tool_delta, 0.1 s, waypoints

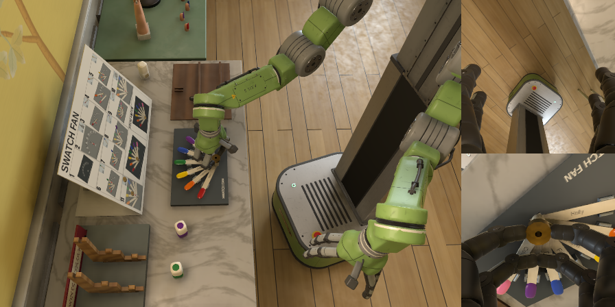R -42 1064 617, 0 100 0, -57 0 -82, 20, tips 18 -17 130, 18 19 131, -18 4 131, -18 -7 130. L 256 884 234, -16 99 -4, -83 -12 55, 126, tips 18 74 147, 18 -74 147, -18 -74 147, -18 74 147. Base. Camera 1898, 1 86 51, 100 -2 0

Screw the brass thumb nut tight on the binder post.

R501496501500500533485t500508496i500489495m500490493r500511494 L500500500500500500500 B500500500
